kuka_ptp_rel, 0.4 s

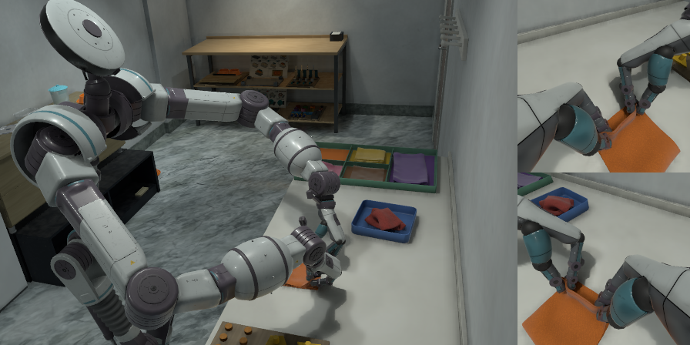R joints 66 34 -67 86 70 -61 42, 695 -26 36, -45 36 -82, 89 25 -38, 0, tips 20 48 154, 31 64 155, 6 61 154. L joints 88 38 -99 83 98 -45 26, 696 74 38, -50 -28 -82, -84 39 37, 0, tips 21 -47 154, 30 -64 155, 6 -62 154. Torso joints 530. Base. Camera 832 -1210 1024, -21 87 -45, 98 20 -7

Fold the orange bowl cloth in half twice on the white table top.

R: GRIP(7.9)
R: SET_thumb({thumb_x -1.8, thumb_y -22.2, thumb_z 5.6})
R: SET_index({index_x 1.0, index_y 23.0, index_z 4.4})
R: SET_middle({middle_x -1.1, middle_y 15.9, middle_z 2.0})
L: GRIP(8.6)
L: SET_thumb({thumb_x -1.6, thumb_y 21.5, thumb_z 4.9})
L: SET_index({index_x 0.9, index_y -22.0, index_z 3.4})
L: SET_middle({middle_x 0.0, middle_y -16.4, middle_z 3.1})
